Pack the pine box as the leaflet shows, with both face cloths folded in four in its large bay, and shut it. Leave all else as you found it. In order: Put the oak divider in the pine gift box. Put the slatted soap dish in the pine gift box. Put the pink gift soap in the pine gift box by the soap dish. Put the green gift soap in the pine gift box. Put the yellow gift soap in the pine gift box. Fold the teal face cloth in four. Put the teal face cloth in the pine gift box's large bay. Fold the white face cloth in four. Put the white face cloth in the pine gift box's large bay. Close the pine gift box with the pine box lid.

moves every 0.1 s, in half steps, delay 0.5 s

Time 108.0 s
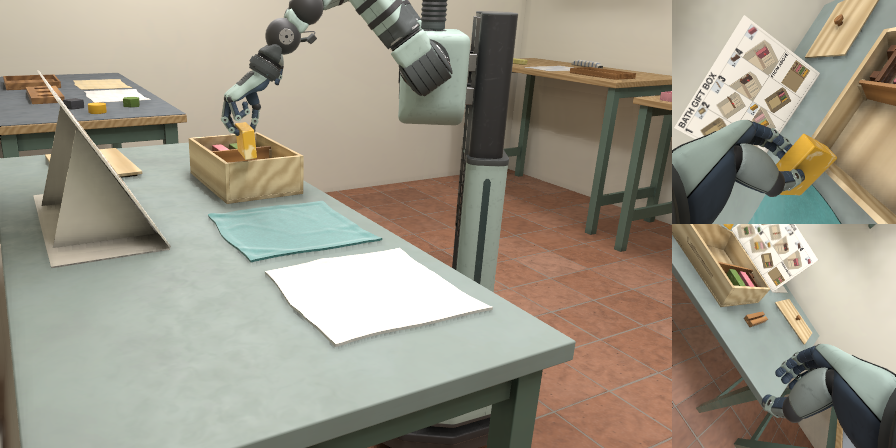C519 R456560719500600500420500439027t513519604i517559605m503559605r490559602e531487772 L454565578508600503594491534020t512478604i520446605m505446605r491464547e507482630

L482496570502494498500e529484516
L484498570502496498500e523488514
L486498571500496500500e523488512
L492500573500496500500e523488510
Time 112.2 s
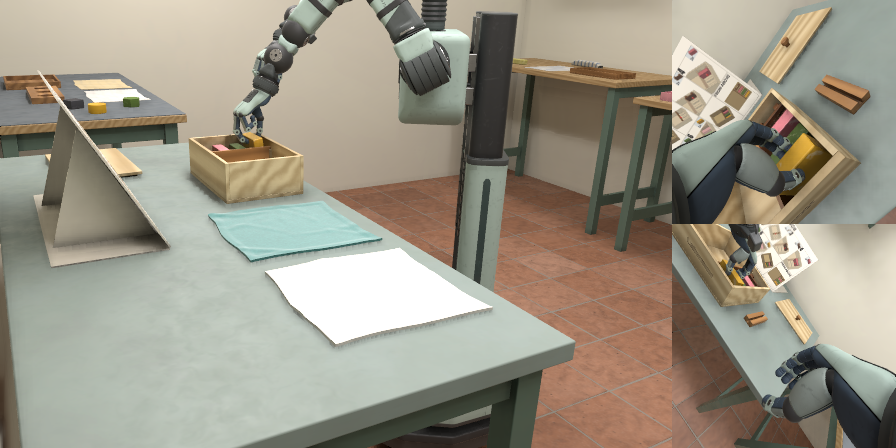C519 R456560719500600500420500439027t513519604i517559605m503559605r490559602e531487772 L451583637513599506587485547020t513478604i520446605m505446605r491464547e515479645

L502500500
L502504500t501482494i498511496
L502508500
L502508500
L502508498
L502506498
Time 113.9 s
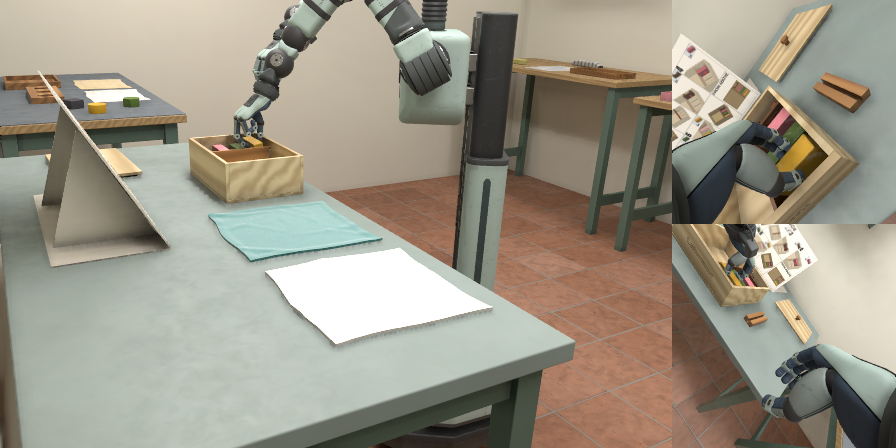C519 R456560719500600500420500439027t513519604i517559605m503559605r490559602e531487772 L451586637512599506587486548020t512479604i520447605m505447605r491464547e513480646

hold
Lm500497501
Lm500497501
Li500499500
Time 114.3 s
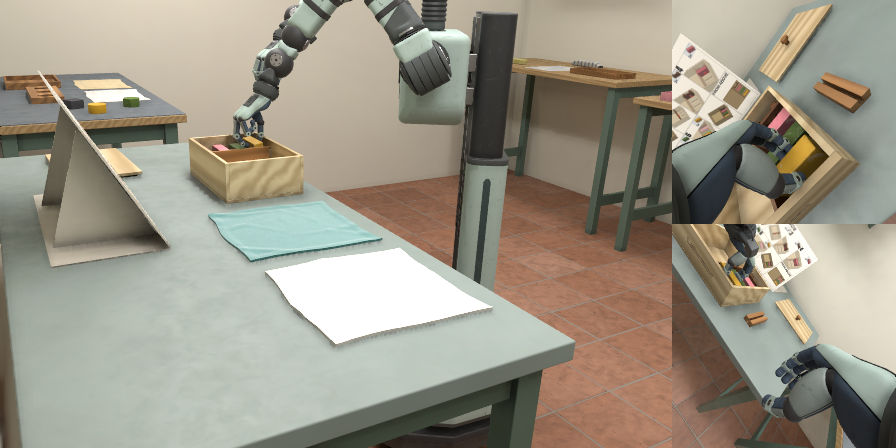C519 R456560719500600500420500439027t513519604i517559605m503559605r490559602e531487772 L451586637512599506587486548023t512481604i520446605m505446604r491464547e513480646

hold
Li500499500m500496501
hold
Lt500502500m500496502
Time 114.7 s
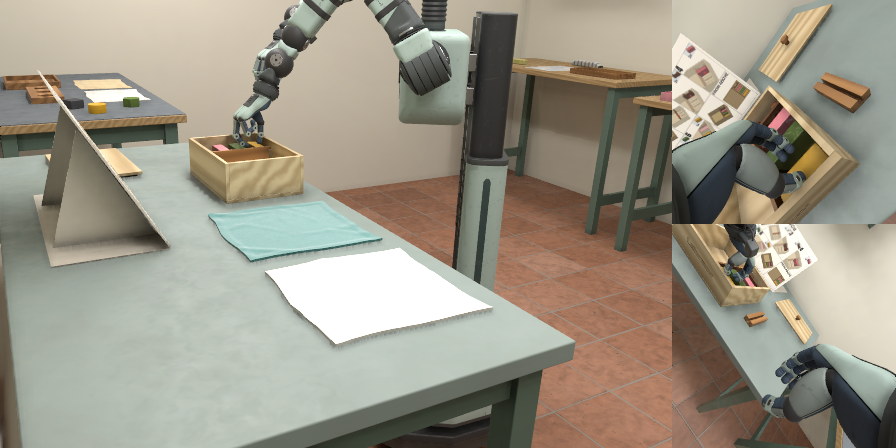C519 R456560719500600500420500439027t513519604i517559605m503559605r490559602e531487772 L451586637512599506587486548023t512481604i519444605m505445604r491464547e513480646

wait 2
L502494498t500503500
L502486498
L500474498
L498462498t500499500m500500499r500501502
L496446496500502500500t500497500i500499500r500501504
L495438494498504500500r500501504
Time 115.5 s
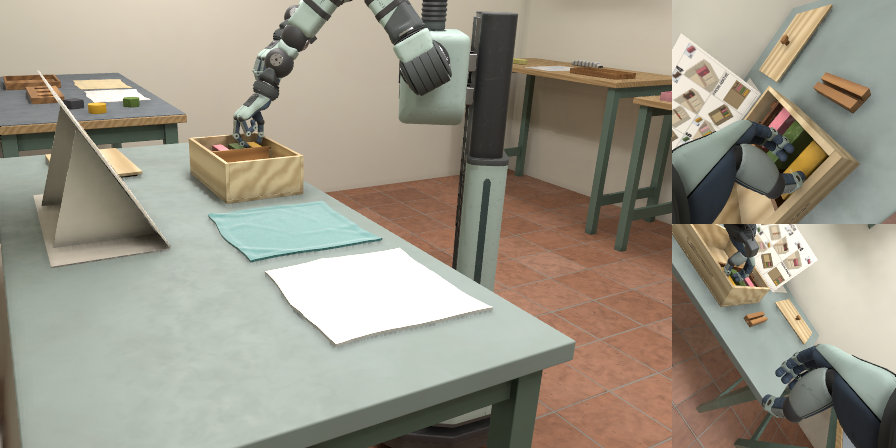C519 R456560719500600500420500439027t513519604i517559605m503559605r490559602e531487772 L451585637512599506587486548024t512481604i519444605m505445604r491464547e514480646

L495436490498512504500i500499500r501501505
L497440486497520508500m501500500r501501504
L498452482497524510500
L500466482497524510500r500500502
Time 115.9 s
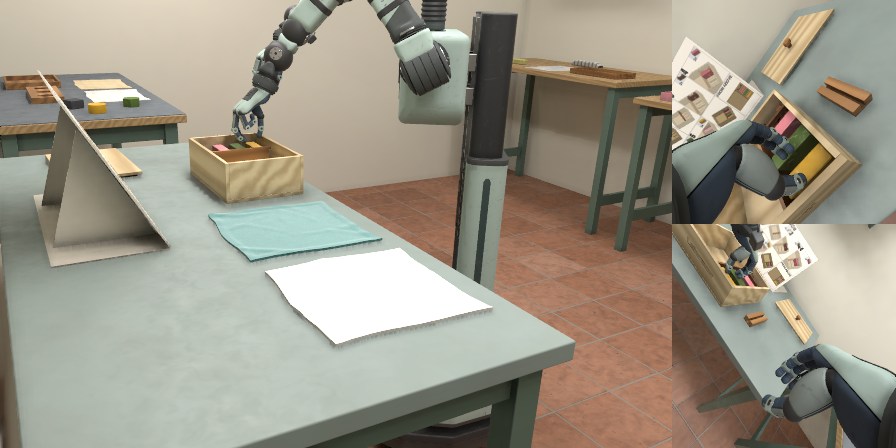C519 R456560719500600500420500439027t513519604i517559605m503559605r490559602e531487772 L450581637513599506587486548028t512483604i519443605m505441606r491464548e517478645

L501478486499522508500
L503484486499522508500i500499500
L503490488499518508500
L501494490499514506500
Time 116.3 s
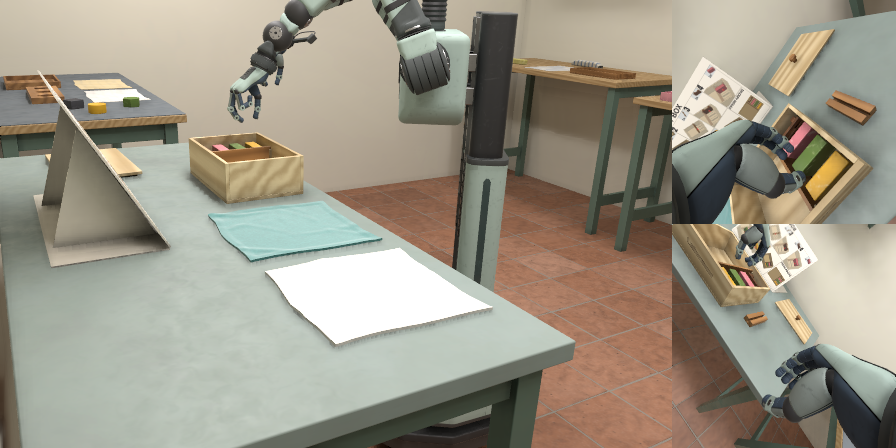C519 R456560719500600500420500439027t513519604i517559605m503559605r490559602e531487772 L449568635510599504591489541026t512480604i520442605m505442605r492466553e524473642

L501498494498510504500
L502498496500506504500
hold
L502498498500502500500
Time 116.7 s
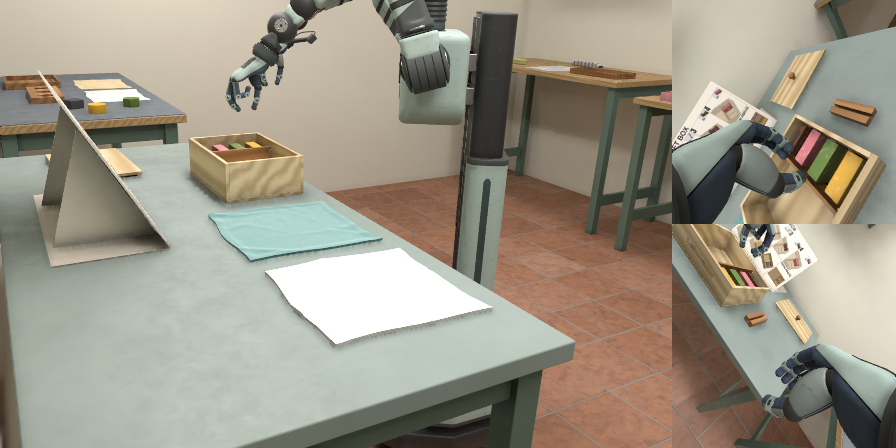C519 R456560719500600500420500439027t513519604i517559605m503559605r490559602e531487772 L449563632504600501597496525026t512480604i520442605m506442605r492466555e528470638

hold
hold
hold
B498505505
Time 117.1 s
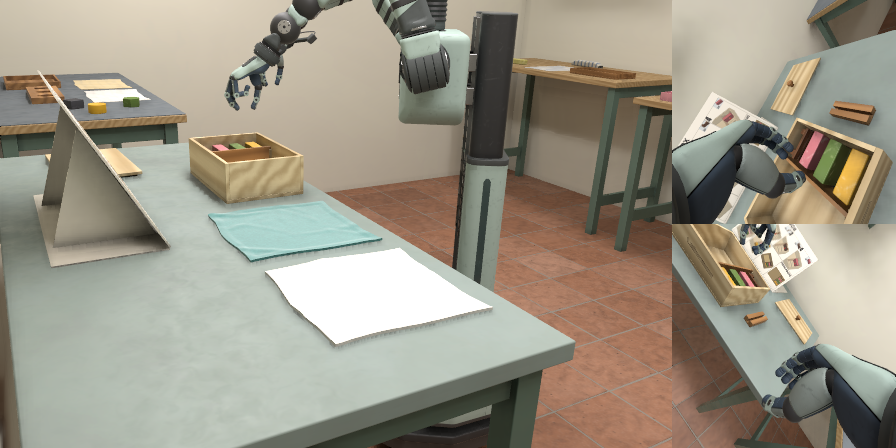C519 R456560719500600500420500439027t513519604i517559605m503559605r490559602e531487772 L448562631501600500598499518026t512480604i520441605m506442605r492466555e529469635

B495514514
B491526525
B487535535
B483545545
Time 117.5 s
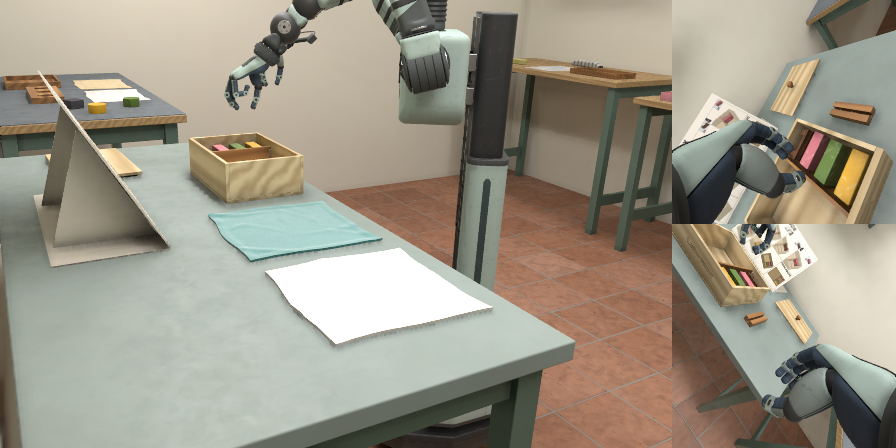C519 R456560719500600500420500439027t513519604i517559605m503559605r490559602e531487772 L448562630500600500599500517026t512480604i520441605m506442605r492466555e529469635

B480551552
B478558558
B476561562
B474564565
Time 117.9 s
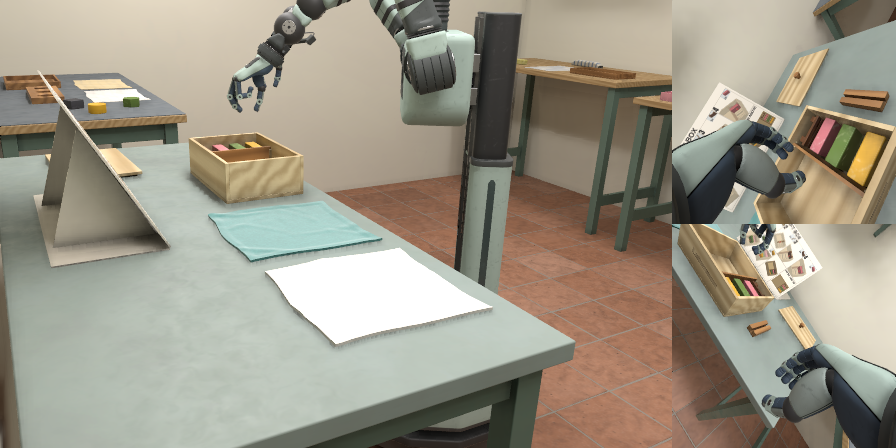C519 R455560707500600499423499436027t513519604i517559605m503559605r490559602e529487764 L452562618501600499598500522026t512480604i520441605m506442605r492466555e532469628

B474565566
B475564565
B476561562
B477557558
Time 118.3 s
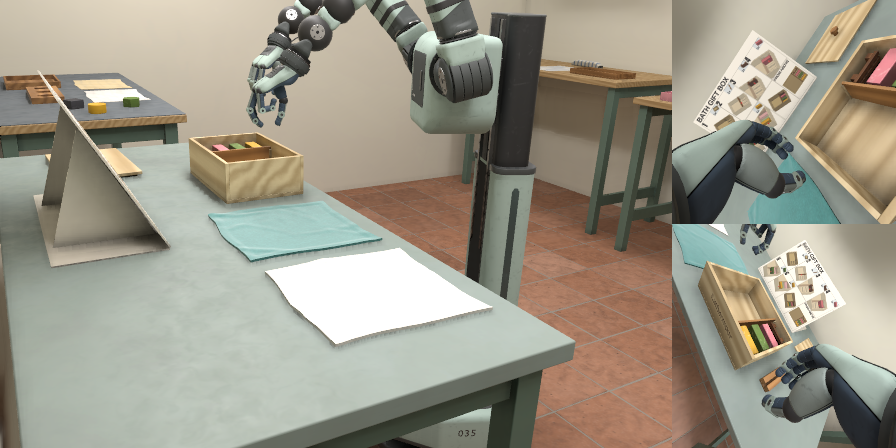C519 R459560664500600500434500425027t513519604i517559605m503559605r490559602e523486735 L470562576501600500593500536026t512480604i520441605m506442605r492466555e546469600

B480550551
B484542543
B487535535
B492524524
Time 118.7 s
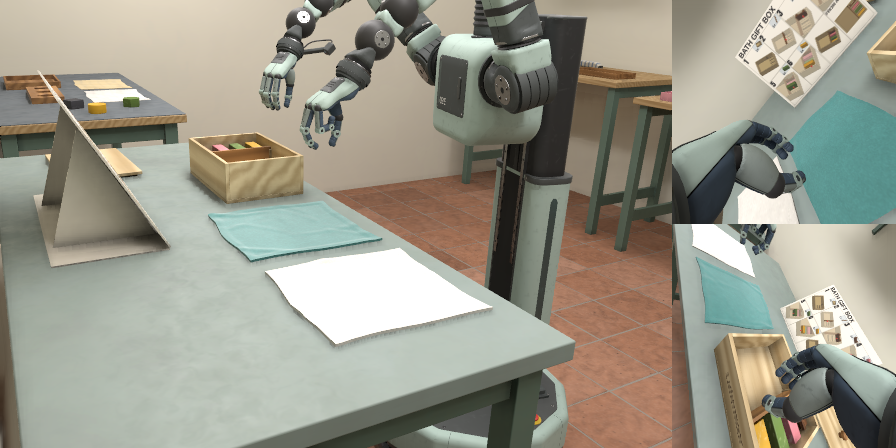C519 R473560614499600500450500414027t513519604i517559605m503559605r490559602e522487697 L500562529500600500585499553026t512480604i520441605m506442605r492466555e570469569

B495514514
hold
hold
hold
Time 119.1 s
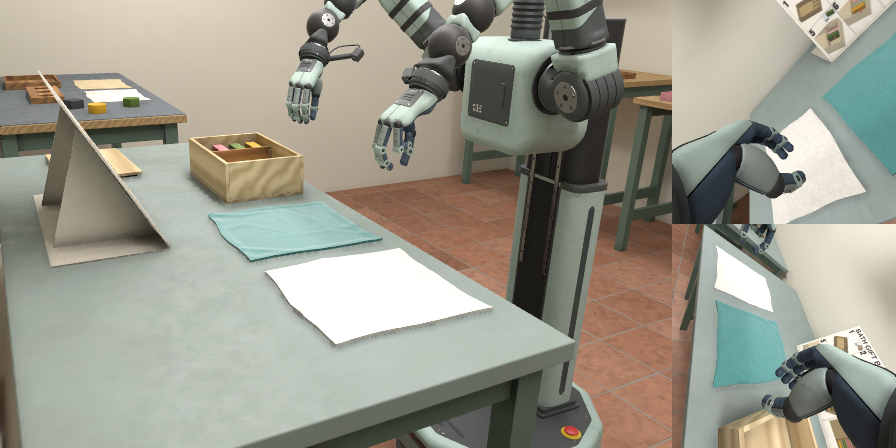C519 R488560582499600500461500408027t513519604i517559605m503559605r490559602e526487666 L526562501500600501577500564026t512480604i520441605m506442605r492466555e593469546

hold
hold
hold
hold
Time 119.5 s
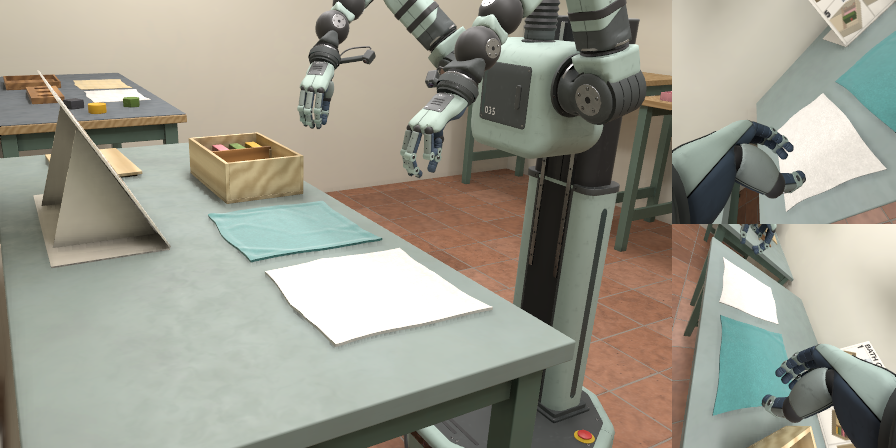C519 R494560571499600500466500406027t513519604i517559605m503559605r490559602e528487656 L536562492500600501574499567026t512480604i520441605m506442605r492466555e601470540

hold
hold
hold
R496500496500502500500t500498500i500502500m500502500r500503500 L494500503500502500500t500502500i500498500m500497500
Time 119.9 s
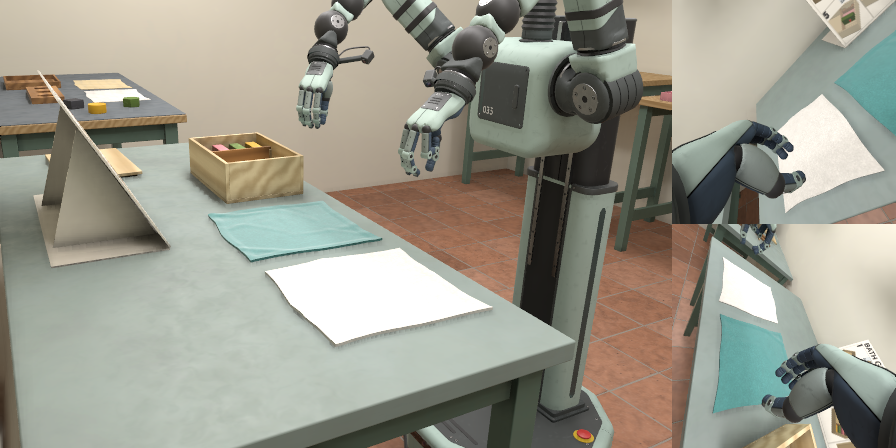C519 R494560572500600500466500406027t513519604i517559605m503559605r490559602e528487656 L535562493500600500574500567026t512480604i520441605m506442605r492466555e601469540

R489500493500506500500t500494500i500506500m500505500r500506500 L482500504500504500500t500505500i500494500m500494500
R477500486500512500500t500491500i500509500m500508500r500509500 L464500507500506500500t500509500i500491500m500491500
R466500481500516500500m500507500 L449500510500510500500
R454504474500520500500 L429502514500512500500
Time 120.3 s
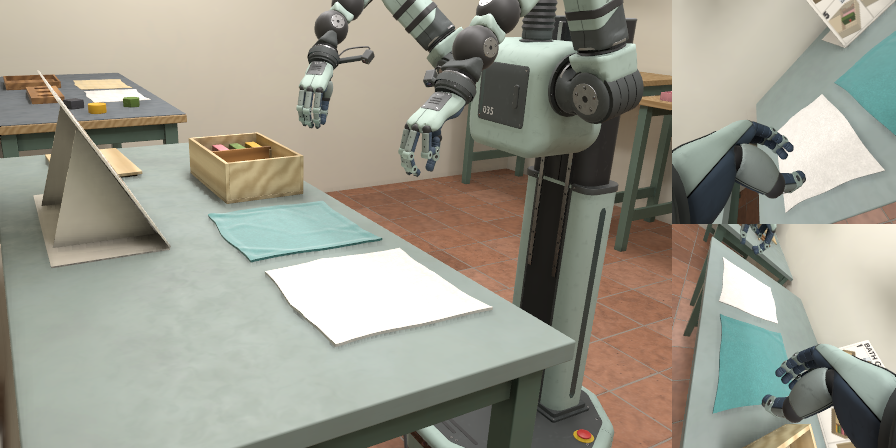C519 R494560572500600500466500406027t513519604i517559605m503559605r490559602e529487656 L535562493500600500574500567026t512480604i520441605m506442605r492466555e601469540

R443508469500526502500 L415506517500516500500
R432514462500530502500 L405510520500518502500
R426518458500534500500 L399512521500518502500
R426526456500534500500 L399516521500518502500
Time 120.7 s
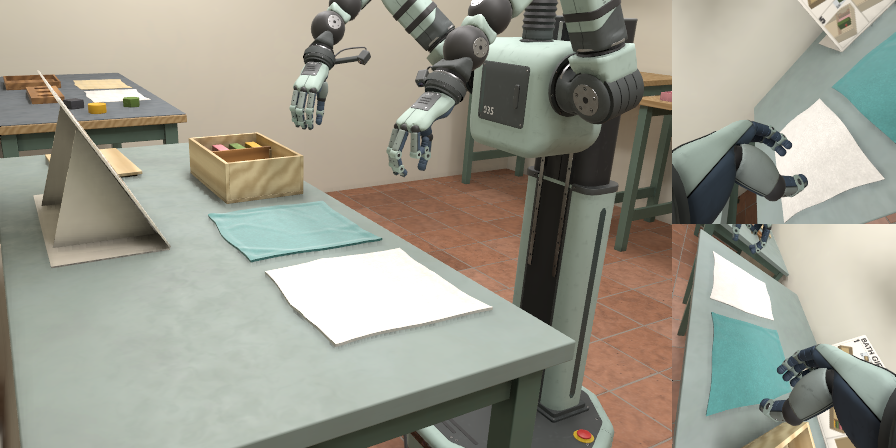C519 R490560570500600500460500408040t513513604i517566605m503566605r490566602e528487654 L530562494501600500576499565039t512486604i520434605m506435605r492466555e599470540

R426532458500534502500 L399522521500518502500
R430540460500532502500 L403530518500518500500
R432550462500530502500 L405538518500516500500
R443564469500526502500 L413548514500516502500
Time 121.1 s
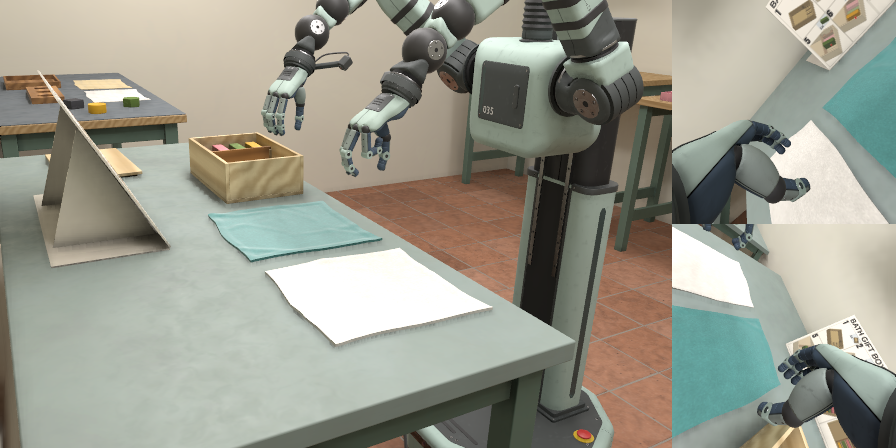C519 R477563563500600500444500417045t513510604i517568605m503568605r490569602e525489643 L511564498501600500583499556044t512489604i520432605m506432605r492466555e589476538

R456574474500522502500 L421560513500514502500
R470576483498516502500 L442574507500510502500
R481574490498510502500 L464582505500508502500
R490564495500506500500 L482574502
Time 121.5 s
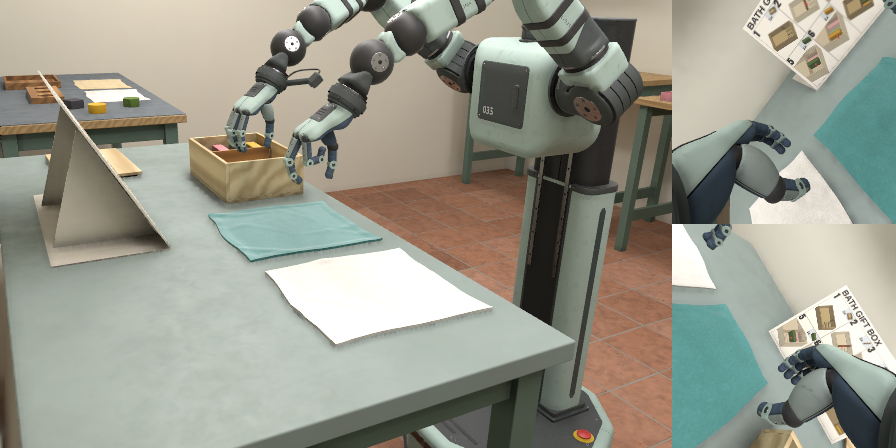C519 R461570554500600501425501433045t513510604i517568605m503568605r490569602e521497626 L490569502501600501590499545045t512489604i520432605m506432605r492466555e575487535

R498552496500504500500 L490562503
R502534498 L496542500
R502520502 L500526500
R502508502 L502510500
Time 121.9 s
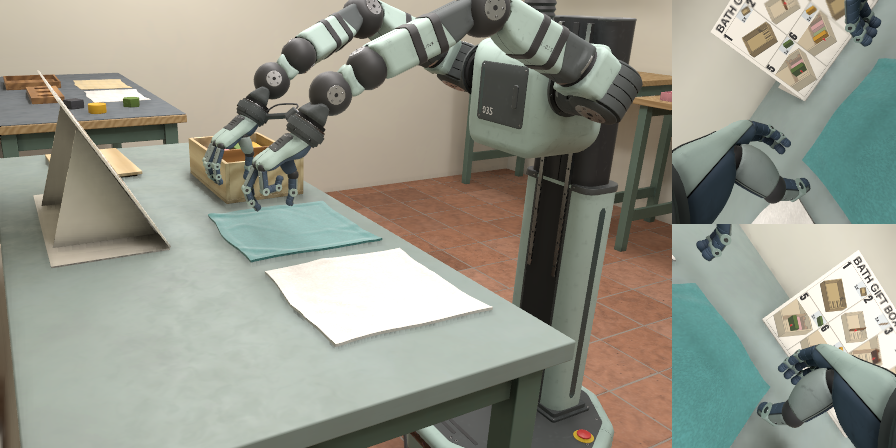C519 R452586549500600500417500445045t513510604i517568605m503568605r490569602e517510614 L475583504501600501593499536045t512489604i520432605m506432605r492466555e564504531

R502502502
L502498502
L502498502500502500500
hold
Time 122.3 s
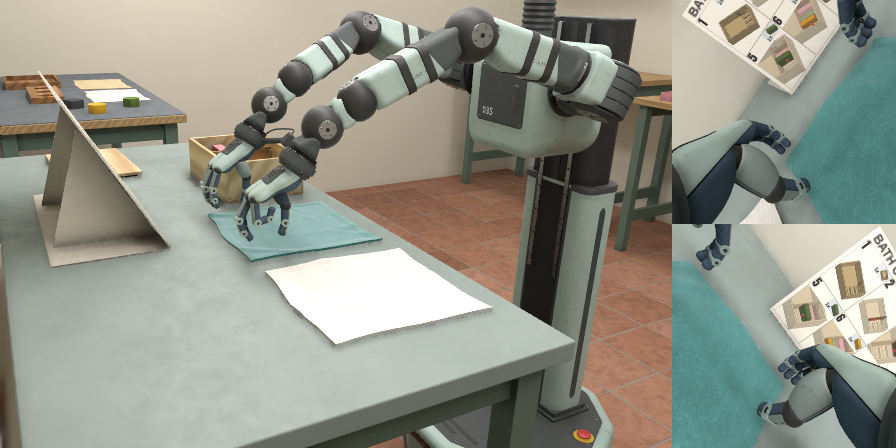C519 R451596548500600500415500447045t513510604i517568605m503568605r490569602e516518610 L472595504500600501594499535045t512489604i520432605m506432605r492466555e559514530

hold
hold
hold
hold
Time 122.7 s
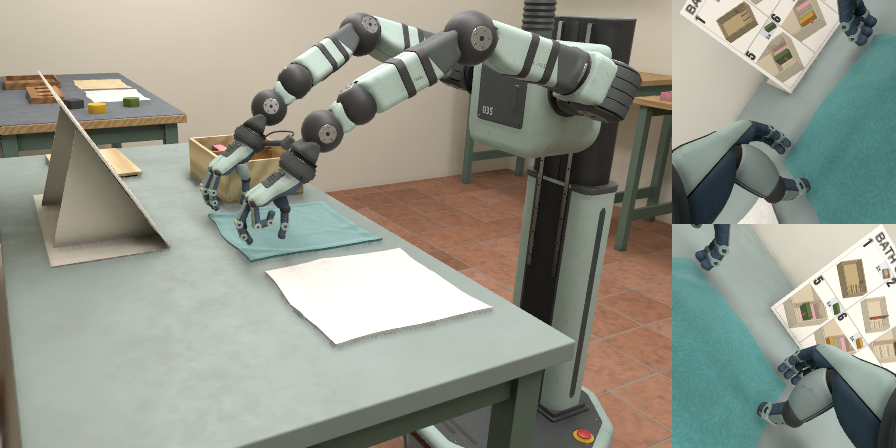C519 R451597548500600500415500447045t513510604i517568605m503568605r490569602e516519610 L472596504500600501594500535045t512489604i520432605m506432605r492466555e559515530

R504498502
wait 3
R502500500 L502502500
R502504500 L502506500
R504512500 L504510500
R504516502 L504514502
R504516502 L504518502
R502516502 L502518502
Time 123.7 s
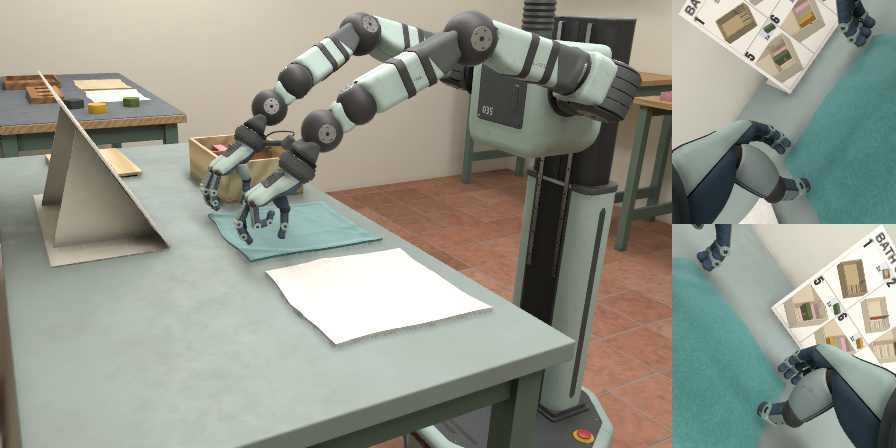C519 R451597548500600500415500447045t513510604i517568605m503568605r490569602e516519610 L472596504500600501594499534045t512489604i520432605m506432605r492466555e559515529

R502512500 L502512500
R504508500 L502508500
hold
Lm500499501
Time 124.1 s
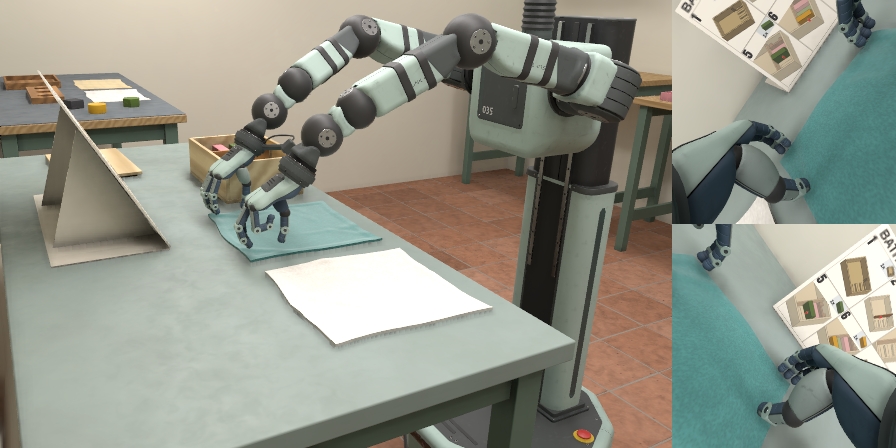C519 R451599548500600500415500447045t513510604i517568605m503568605r490569602e516521610 L472598504500600501594499534045t512489604i520432605m506432605r492466555e559517529

R502500502 Lt501500501
Li501500501
Ri500500501
Lm499499500
